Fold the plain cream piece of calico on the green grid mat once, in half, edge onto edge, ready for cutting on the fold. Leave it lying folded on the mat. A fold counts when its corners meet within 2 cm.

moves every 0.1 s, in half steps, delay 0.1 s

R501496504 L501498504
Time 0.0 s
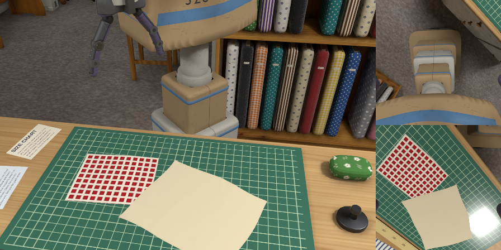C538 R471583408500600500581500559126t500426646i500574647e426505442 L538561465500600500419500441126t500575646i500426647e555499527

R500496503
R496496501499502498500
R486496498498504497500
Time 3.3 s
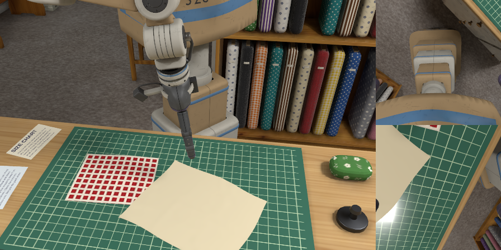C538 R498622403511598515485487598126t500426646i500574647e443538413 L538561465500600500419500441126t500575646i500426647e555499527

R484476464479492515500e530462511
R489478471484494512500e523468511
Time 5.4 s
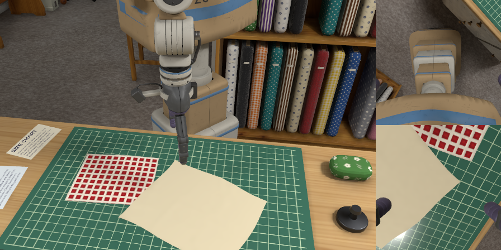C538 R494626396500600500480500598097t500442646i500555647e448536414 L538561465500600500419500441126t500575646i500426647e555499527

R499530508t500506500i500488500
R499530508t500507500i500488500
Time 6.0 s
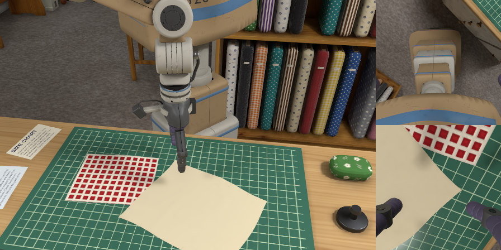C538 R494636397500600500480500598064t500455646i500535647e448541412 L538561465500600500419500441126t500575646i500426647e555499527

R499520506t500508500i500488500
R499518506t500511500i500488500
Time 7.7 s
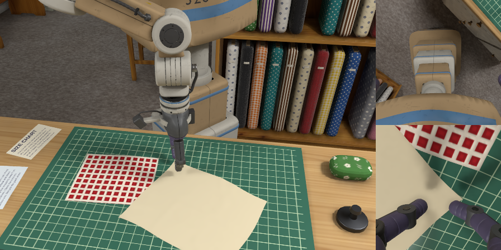C538 R493642398500600500480500598023t500480646i500519646e448546411 L538561465500600500419500441126t500575646i500426647e555498527

R500522503
R500516503
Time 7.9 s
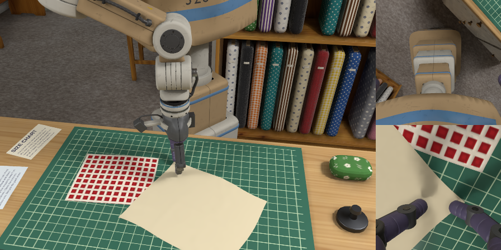C538 R493644397500600500480500598023t500480646i500519646e448547410 L538561465500600500419500441126t500575646i500426647e555498527

R500508503
hold
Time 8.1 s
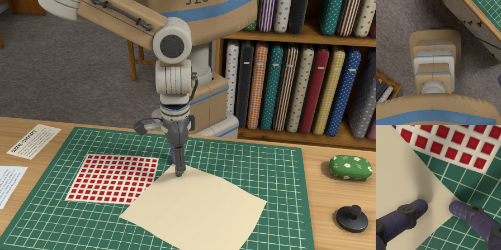C538 R493645397500600500480500598023t500480646i500520646e449548410 L538561465500600500419500441126t500575646i500426647e555498527

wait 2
Rt500504500i500496500
hold
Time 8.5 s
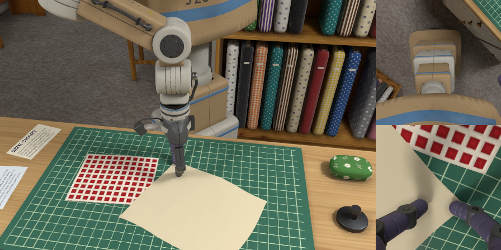C538 R493645397500600500480500598023t500480646i500520646e449548410 L538561465500600500419500441126t500575646i500426647e555499527

Rt500504500
Rt500504500i500496500
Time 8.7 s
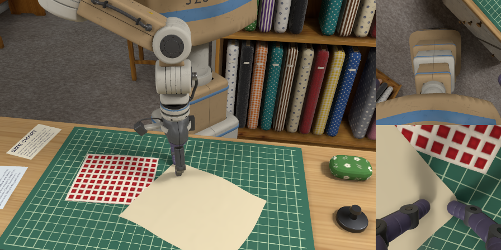C538 R493646397500600500480500598016t500484646i500516646e449548410 L538561465500600500419500441126t500575646i500426647e555499527

Rt500504501i500496501
hold
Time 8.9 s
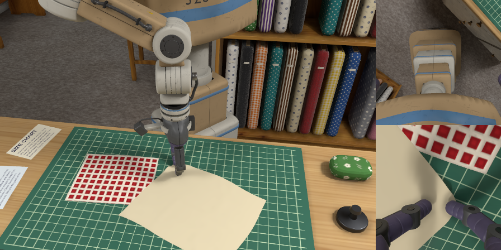C538 R493646397500600500480500598013t500485646i500515646e449548410 L538561465500600500419500441126t500575646i500426647e555499527

Rt500504500i500496500
Rt500505500i500495500
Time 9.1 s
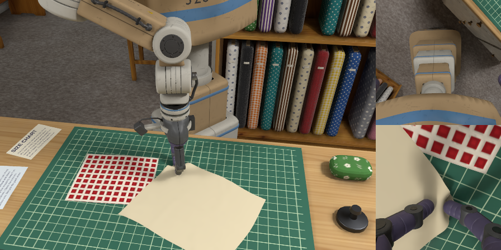C538 R493645397500600500480500598008t500488646i500512647e449548410 L538561466500600500419500441126t500575646i500426647e555499527

Rt500505500i500495500
Rt500504500i500496500
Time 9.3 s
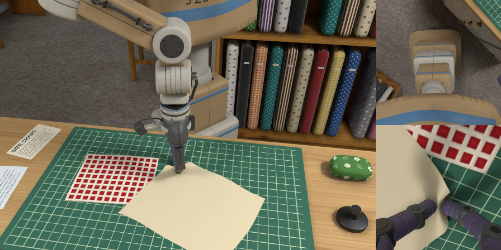C538 R493645397500600500480500598003t500491646i500510646e449548410 L538561465500600500419500441126t500575646i500426647e555499527

Rt500504500i500496500
Rt500505500i500495500
Rt500500499
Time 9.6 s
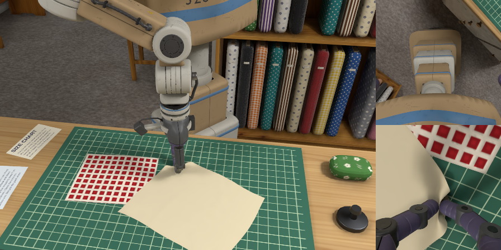C538 R493645397500600500480500598000t500492646i500509647e448548410 L538561465500600500419500441126t500575646i500426647e555499527

Rt500504498i500494498
Rt500508496i500489495
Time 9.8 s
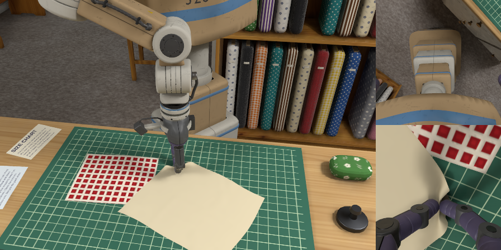C538 R493645397500600500480500598000t500492647i500508647e448548410 L538561466500600500419500441126t500575646i500426647e555499527

Rt500510497i500489495
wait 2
R500496503i500488495
R500486497
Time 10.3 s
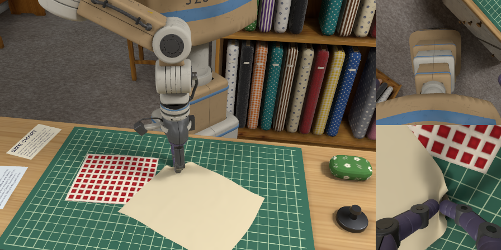C538 R493645397500600500480500598000t500493647i500508647e449548410 L538561465500600500419500441126t500575646i500426647e555499527

R503476488
R506474484
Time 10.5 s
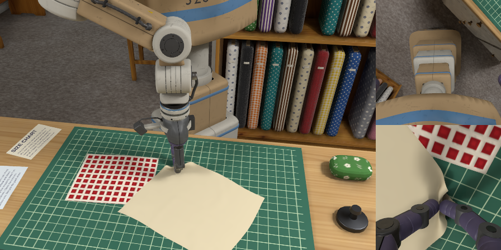C538 R493645397500600500480500598000t500493647i500508647e449548410 L538561465500600500419500441126t500575646i500426647e555499527

R505480487
hold
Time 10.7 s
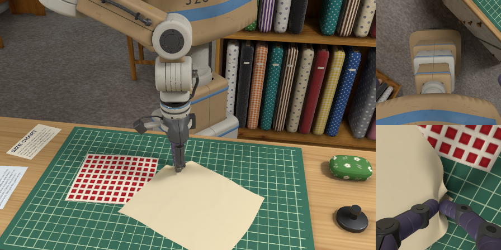C538 R494642394500600500480500598000t500493647i500508647e449546410 L538561465500600500419500441126t500575646i500426647e555498527

R500494500
hold
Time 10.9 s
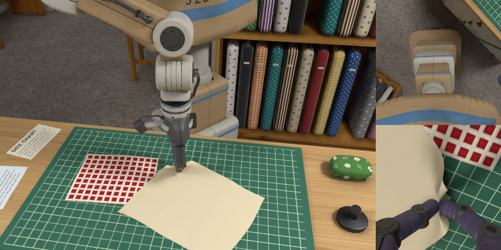C538 R494641394500600500480500598000t500493647i500508647e449546411 L538561465500600500419500441126t500575646i500426647e555498527

hold
hold
R499496516494486499500
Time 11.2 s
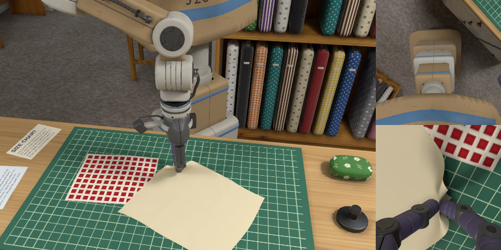C538 R494641394500600500480500598000t500493647i500508647e449546411 L538561465500600500419500441126t500575646i500426647e555498527

R498496521489474498500
R501496504486466498500
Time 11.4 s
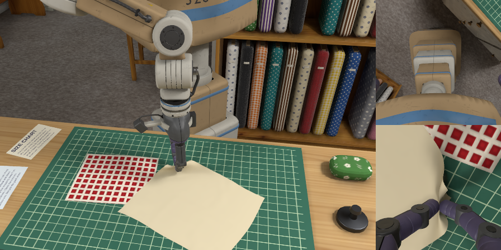C538 R494641395501600497471504596000t500493647i500508647e448545411 L538561465500600500419500441126t500575646i500426647e555498527

R508498480486466501500
R514498465486464501500e509506499
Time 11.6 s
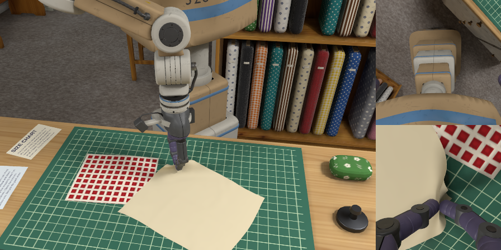C538 R494641394502600493462507592000t500493647i500508647e447545411 L538561466500600500419500441126t500575646i500426647e555498527

R516498464486464501500e510512497
R518496463484464502500
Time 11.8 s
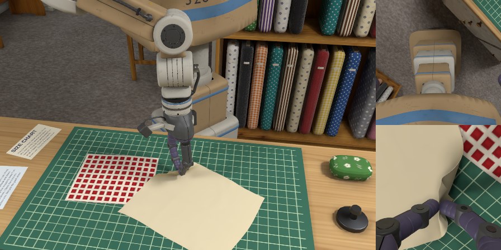C538 R496641390502599488451511586000t500493647i500508647e448545411 L538561465500600500419500441126t500575646i500426647e555499527

R523494464482466503500
R527496466484466504500e525516497
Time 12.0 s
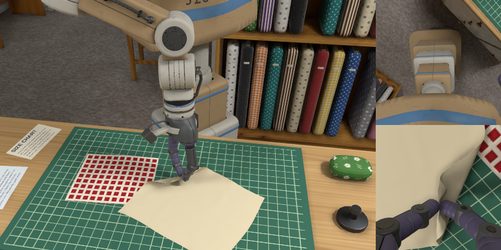C538 R498641386503599483440515579000t500493647i500508647e449546410 L538561465500600500419500441126t500575646i500426647e555499527

R532496465484466504500t500508496
R532498469485466506500
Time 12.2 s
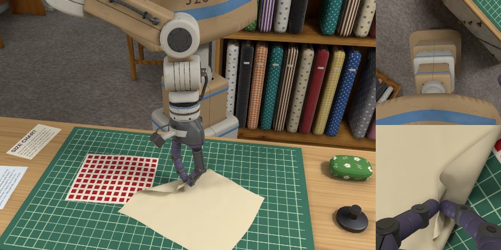C538 R501641382504598478431518570000t500493647i500508647e452547410 L538561465500600500419500441126t500575646i500426647e555498527

R535498470485466506500
R539498475483466507500
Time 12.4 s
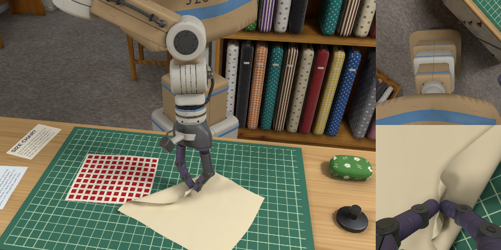C538 R504641378505596474422520559000t500493647i500508647e455548410 L538561465500600500419500441126t500575646i500426647e555498527

R539496479483466507500e533514501
R540496484483468507500e531512502
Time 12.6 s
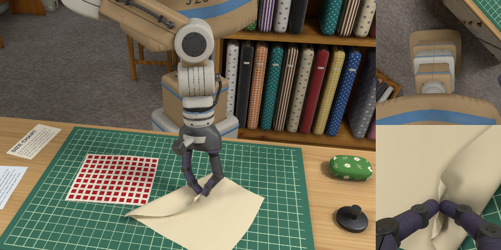C538 R508641375505595469415521548000t500493647i500508647e459548410 L538561465500600500419500441126t500575646i500426647e555498527

R541496488483468507500e534512503
R543498491483466510500e539506506
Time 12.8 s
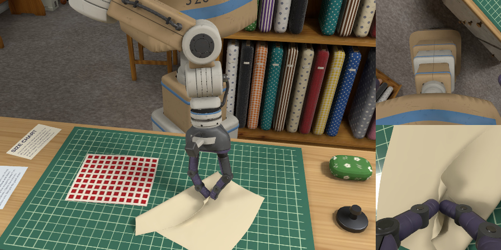C538 R512641373507593464409521537000t500493647i500508647e462549411 L538561465500600500419500441126t500575646i500426647e555499527

R541498495483468510500
R539500499483470510500
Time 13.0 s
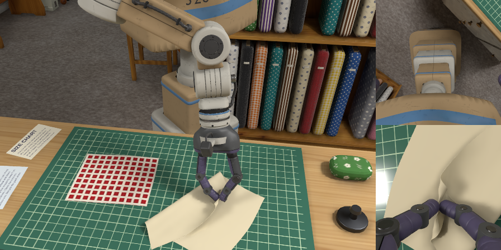C538 R517641371508591460405518524000t500493647i500508647e465550411 L538561465500600500419500441126t500575646i500426647e555499527

R537500503482468513500
R535504507485468513500e531520505
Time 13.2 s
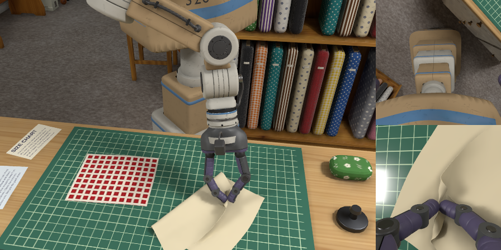C538 R521642371509589456402516512000t500493647i500508647e469550412 L538561465500600500419500441126t500575646i500426647e555499527

R531502509488470514500
R519502509494482509500
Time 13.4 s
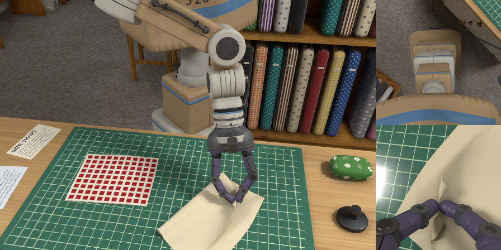C538 R525642372510587452401510498000t500493647i500508647e474552413 L538561465500600500419500441126t500575646i500426647e555499527

R506498505
hold
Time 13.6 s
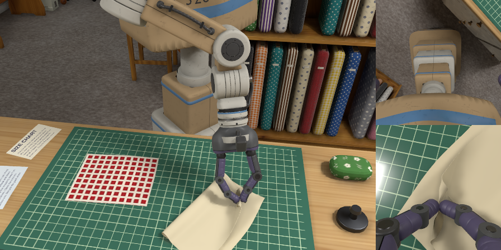C538 R526642372510587451400508495000t500493647i500508647e474552413 L538561465500600500419500441126t500575646i500426647e555499527

R500496503
R501496504498498501500
R506498508498494504500
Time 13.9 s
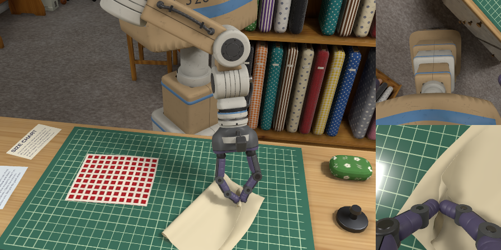C538 R526642372510587451400508495000t500493647i500508647e475552413 L538561465500600500419500441126t500575646i500426647e555499527

R511498512497488507500
R513500515499486508500
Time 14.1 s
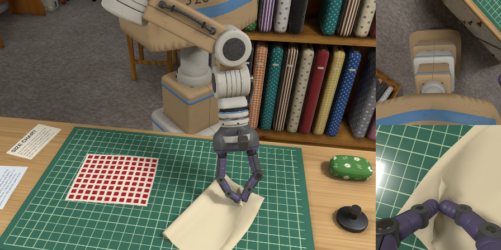C538 R527643373510587451401506491000t500493647i500508647e476552414 L538561465500600500419500441126t500575646i500426647e555499527

R513500515499486508500
R508500511496490505500t500499498i500498497
